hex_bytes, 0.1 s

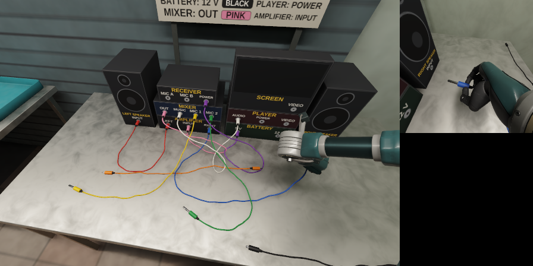R 396 562 379, 18 86 48, 93 1 -37, 2, tips 18 34 106, 18 56 108, 7 45 63, -10 43 56, -22 42 51. Base. Camera 651, 0 74 67, 100 0 0

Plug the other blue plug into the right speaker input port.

8388F58D184180978DFFF8008137F38007F27F3800800800800800800800800800800800800
